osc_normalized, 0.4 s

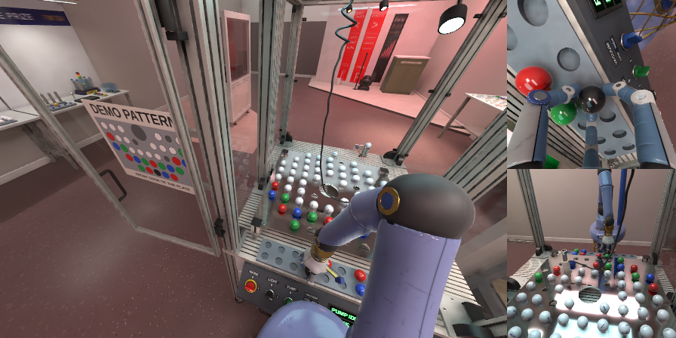R 354 60 30, 1 0 -100, -50 87 0, 38, tips 0 -27 146, 24 13 146, -23 13 146. Base. Head 20 39. Camera 21 181 778, 73 27 -63, 34 -94 0

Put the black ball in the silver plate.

[0.033, -0.013, 0.285, 0.000, 0.000, 0.000, 0.67, 0.000, 0.000, 0.000, 0.000, 0.006, 0.000, 0.000, 0.000, 0.000, 0.000, 0.000, 0.000, 0.000, 0.000]
